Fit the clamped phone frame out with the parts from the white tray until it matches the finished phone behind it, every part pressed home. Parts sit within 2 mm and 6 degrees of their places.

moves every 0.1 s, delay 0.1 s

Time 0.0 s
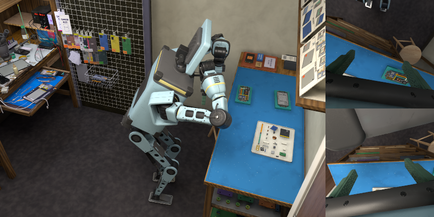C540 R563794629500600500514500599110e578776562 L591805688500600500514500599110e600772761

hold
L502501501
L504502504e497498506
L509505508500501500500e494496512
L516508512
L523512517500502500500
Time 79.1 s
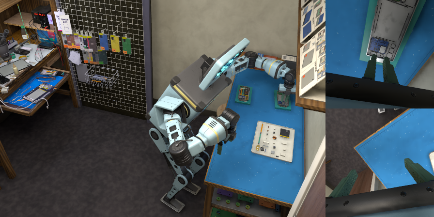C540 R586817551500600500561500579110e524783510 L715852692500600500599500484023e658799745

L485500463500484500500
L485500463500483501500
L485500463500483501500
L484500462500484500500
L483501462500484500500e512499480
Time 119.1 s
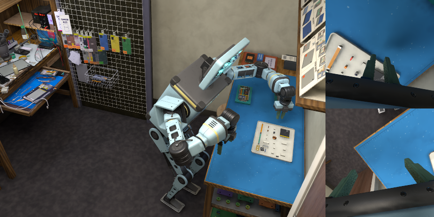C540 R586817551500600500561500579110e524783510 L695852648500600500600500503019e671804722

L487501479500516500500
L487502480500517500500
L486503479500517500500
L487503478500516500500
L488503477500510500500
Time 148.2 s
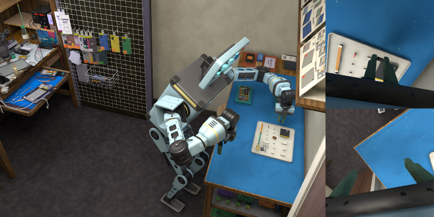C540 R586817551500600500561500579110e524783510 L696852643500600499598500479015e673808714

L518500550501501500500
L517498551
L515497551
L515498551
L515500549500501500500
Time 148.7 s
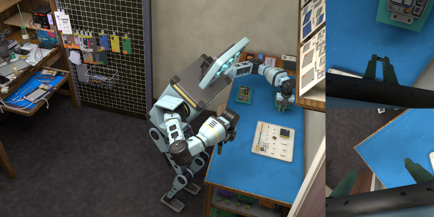C540 R586817551500600500561500579110e524783510 L704852671500600500598500478015e665805734

L516501546
L515503543
L510508534
L506512524
L504511512
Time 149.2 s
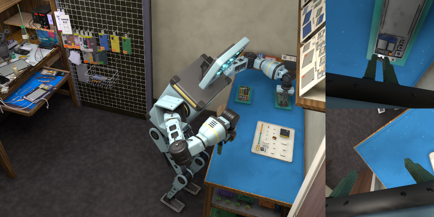C540 R586817551500600500561500579110e524783510 L711854693500600500597500477015e657801746

L502508504
L501505500
L500503500
hold
hold
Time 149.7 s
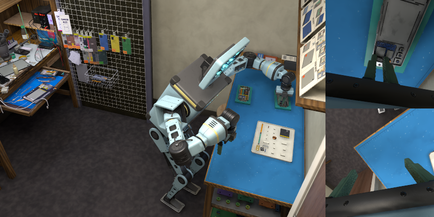C540 R586817551500600500561500579110e524783510 L712858695500600500597500477015e656801747

hold
L500500498500495500500
L500500497500490500500
L500501496500488500500
L500501497500488500500
L500501498
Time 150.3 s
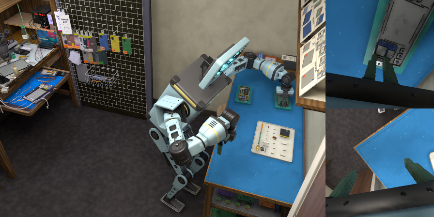C540 R586817551500600500561500579110e524783510 L712858694500600500599500489015e656801747

L500501499500498500500
hold
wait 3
L500501500
hold
hold
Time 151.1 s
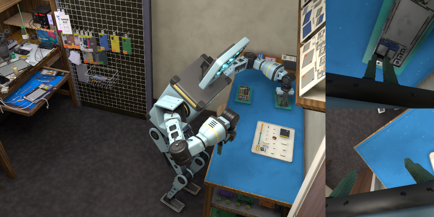C540 R586817551500600500561500579110e524783510 L712858693500600500600500495015e656801746

hold
L499500501
hold
L499500501
hold
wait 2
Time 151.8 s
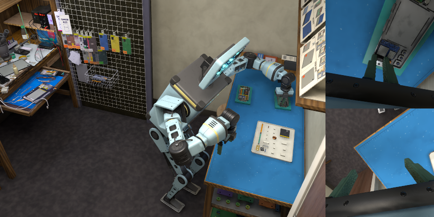C540 R586817551500600500561500579110e524783510 L712858693500600500600500495015e656801747

L500500500500500500505
hold
hold
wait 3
L500499500
L500497500
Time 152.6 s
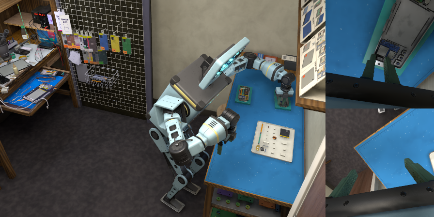C540 R586817551500600500561500579110e524783510 L712858693500600500600500495020e656801747

L500497501502500500480
L500499503505500500500
L501500505508500500493
L501500506509500499500
L500500504507500499500
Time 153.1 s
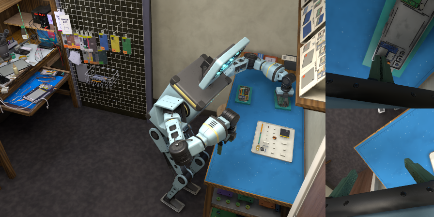C540 R586817551500600500561500579110e524783510 L712858695500600508600500495009e657802745

L500500502
L500500501501500500500
hold
L500500499500500500491
hold
hold
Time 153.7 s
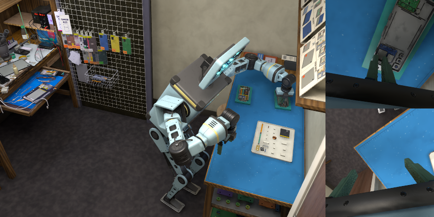C540 R586817551500600500561500579110e524783510 L712858696501599513600500495009e658802744

hold
hold
L500501500
L500502501
L499502501
L499502500
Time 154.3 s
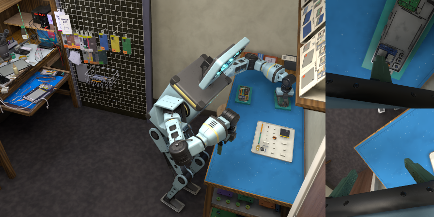C540 R586817551500600500561500579110e524783510 L712858696501599513600500495000e658802744

L500502500
L500502500
L500502501
L500503501
hold
L500504501
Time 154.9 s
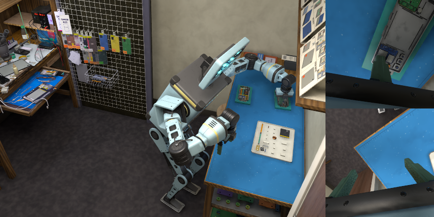C540 R586817551500600500561500579110e524783510 L712858696501599513600500495000e658802745

L501505501
hold
L501501500500500500500
hold
hold
L500501501
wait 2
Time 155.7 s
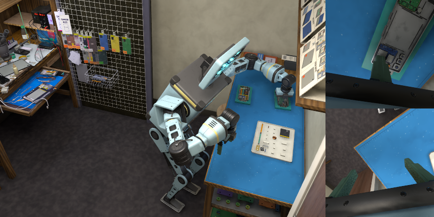C540 R586817551500600500561500579110e524783510 L712858696501599512600500495000e658802745

L500499501501500500500
L500496501
L500490499
L500484496500499500540
L498483489499493500540
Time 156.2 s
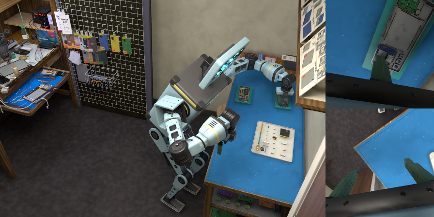C540 R586817551500600500561500579110e524783510 L712857696501599513600500495000e658802745

L497486482499487499540
L497493477499484499540
L497499473499483499540
L496502471499483499532
L496502471498484499500
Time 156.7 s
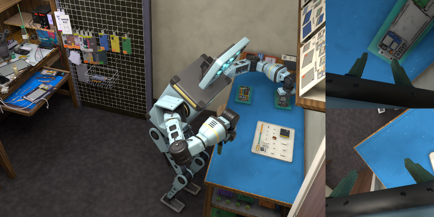C540 R586817551500600500561500579110e524783510 L710851686500599512598498517062e662804739

L495502472498484499500
L495502472498483499500
L495501471498483499500
L496500471498483499500
L495500471499483499500
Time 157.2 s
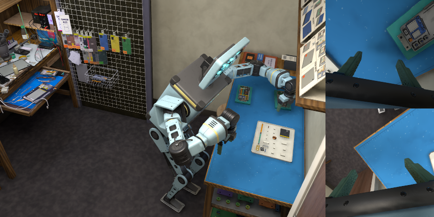C540 R586817551500600500561500579110e524783510 L708852671498600508588498547080e667807730

L495501472499484499500e508502482
L495501471498484499500
L495501471498483499500
L495501471498483499500
L495501472499483499500
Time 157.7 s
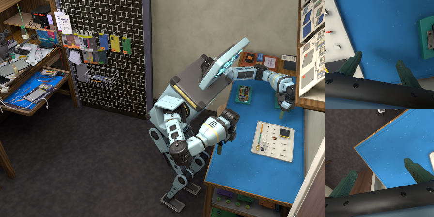C540 R586817551500600500561500579110e524783510 L705852655498600505569498572080e671810720

L495501472499483499500
L495502472498484499500
L495502472498484499500
L494503472498484499500
L492504472499490499500
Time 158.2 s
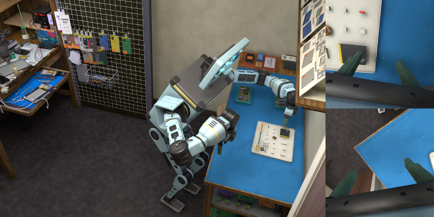C540 R586817551500600500561500579110e524783510 L703853640499600502544499590080e674813708

L491506472500496499500
L492508474
L493511478
L495514486
L497515493
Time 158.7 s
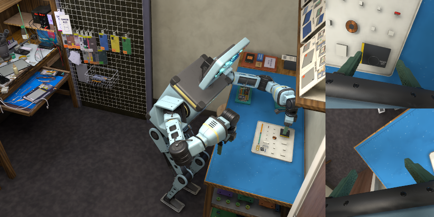C540 R586817551500600500561500579110e524783510 L699857626500600501535499594080e675816697

L500511498
L500506500
L500504501
L500503501
L500502501
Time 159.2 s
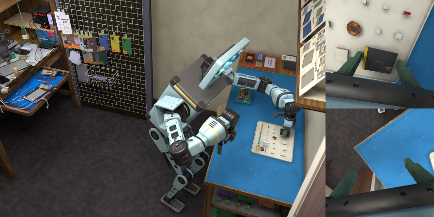C540 R586817551500600500561500579110e524783510 L698862624500600501535499594080e674818696

hold
hold
hold
L500500500500500500497
L500500500500500500497
L500500500500500500497
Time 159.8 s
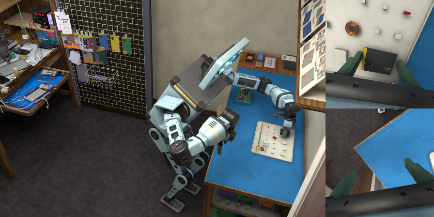C540 R586817551500600500561500579110e524783510 L698862624500600501535499594077e674818696

L500500500500500500497
hold
L500500500500500500497
hold
L500500500500500500497
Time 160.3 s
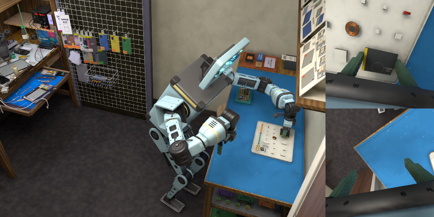C540 R586817551500600500561500579110e524783510 L698862624500600501535499594072e674818696

hold
L500500500500500500497
L500500500500500500497
L500500500500500500497
L500500500500500500497
L500500500500500500497
L500500500500500500497
L500498500500500500497
L499494500500500500497
L500487502500500500497e501491502
L501479504500500500497
L504479514500500500497
L508488530500499500497
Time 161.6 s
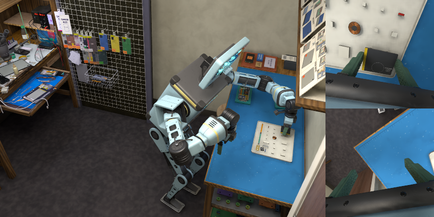C540 R586817551500600500561500579110e524782510 L698856625500600501535499594072e674815697

L511494543500498500497
L510497549500497501500
L511498549
L512499547500498500500
L513499546500497500500
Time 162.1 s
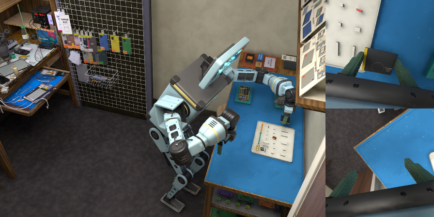C540 R586817551500600500561500579110e524782510 L704853649500600501532499595072e672813715

L513499547500497500500
L513499548500498500500
L513499547500498500500
L512500547500498500500
L513501548500498500500
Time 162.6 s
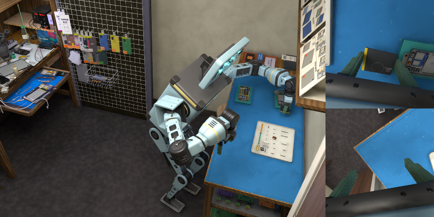C540 R586817551500600500561500579110e524782510 L710853674500600500527500596072e665808733

L514502549500497500500
L513501548500497500500
L512500548
L511500547500499500500
L510503540500499499500
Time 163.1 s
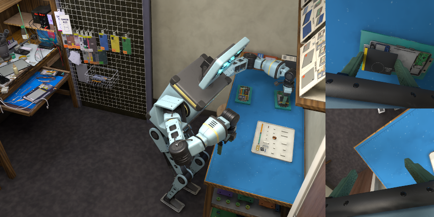C540 R586817551500600500561500579110e524782510 L717853701499600500524500597072e657802746

L508508530
L505510519
L501509509
L499507502
L500505499
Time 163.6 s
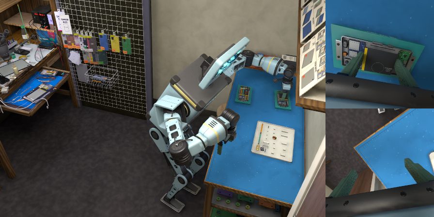C540 R586817551500600500561500579110e524782510 L720857712500600500523500597072e653799751

L500503500500500500497
L500502500500500501497
L500500500500500500497
L500499499500500500497
L500499500500500500497
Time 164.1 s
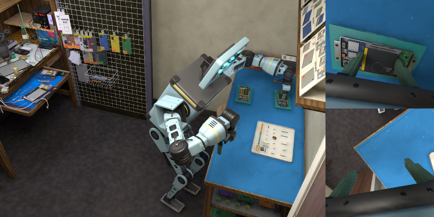C540 R586817551500600500561500579110e524782510 L720858712500600500523500597072e653800750

L500500500500500500497
hold
L500500500500500500497
L500500500500500500497
hold
L499500500500500500497
L498501502500500500497
L498502503
hold
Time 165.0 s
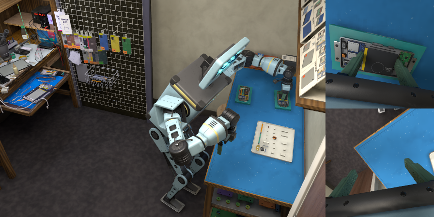C540 R586817551500600500561500579110e524782510 L719859713500600500523500597072e653799751

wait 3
L501500500
L501500500500500500497
L500500500500500500497
L500500500500500500497
hold
L500500500500500500497
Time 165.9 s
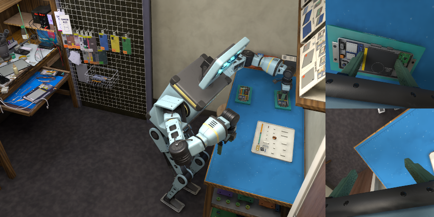C540 R586817551500600500561500579110e524782510 L719859713500600500523500597072e652799751

hold
L500499500500500500497
L500499500500500500497
L500500500500500500497
L500500500500500500505
hold
L500500500
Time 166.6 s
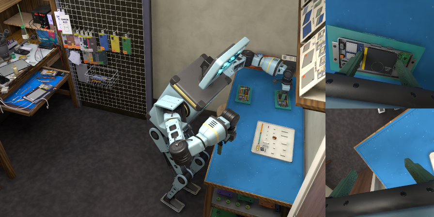C540 R586817551500600500561500579110e524782510 L719859713500600500523500597077e652799751

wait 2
L500499500
L500496500
L501495499500500500460
L503497498500500500460
L504499498500500500460
L503500499500500500460
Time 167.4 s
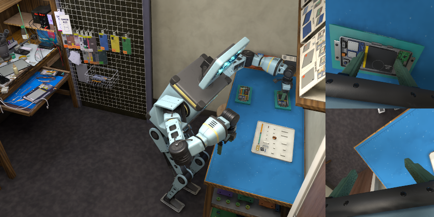C540 R586817551500600500561500579110e524782510 L720858713500600500523500597063e653799750

L501500500500500500462
hold
L500500500500500500481
hold
hold
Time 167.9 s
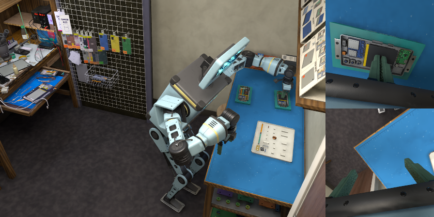C540 R586817551500600500561500579110e524782510 L721857712500600500523500597000e653800750

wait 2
L500501501
L500502501
L500503500
L500503500
hold
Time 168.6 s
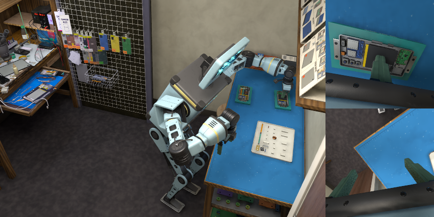C540 R586817551500600500561500579110e524782510 L721858713500600500523500597000e653800750

L500501500
L500501500
L500502501
hold
L500503501
L500504500
L500505500
hold
L499506500
L500501500
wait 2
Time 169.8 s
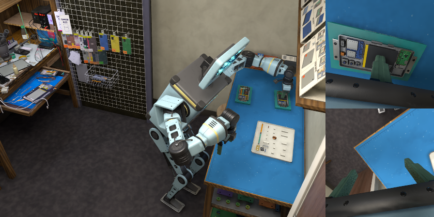C540 R586817551500600500561500579110e524782510 L721859713500600500523500597000e653800750

hold
hold
hold
L499502501
L499504501
L499506500
L499507500
hold
L499508500
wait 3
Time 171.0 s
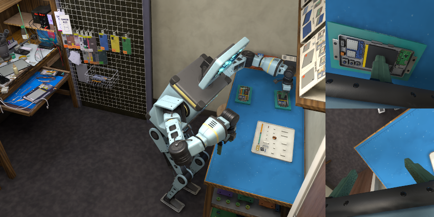C540 R586817551500600500561500579110e524782510 L721859713500600500523500597000e653800750

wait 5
L499507500
L499505500
L499504500
L499503500
hold
L500502500
hold
L501502500
hold
L502502500
hold
L502503500
L502502500
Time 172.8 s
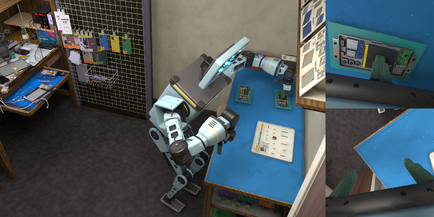C540 R586817551500600500561500579110e524782510 L721859713500600500523500597000e654800750

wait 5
L502503499
L502505499
L501506500
L500507500
hold
L500508499
hold
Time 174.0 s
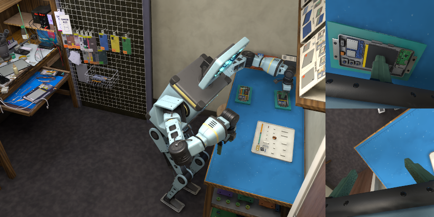C540 R586817551500600500561500579110e524782510 L721859713500600500523500597000e653800750

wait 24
L500510500
L500512500
hold
L500513499
hold
hold
hold
hold
hold
hold
hold
hold
hold
hold
hold
L500514500
hold
L500513500
hold
hold
hold
L500511499
L500508499
L500505500
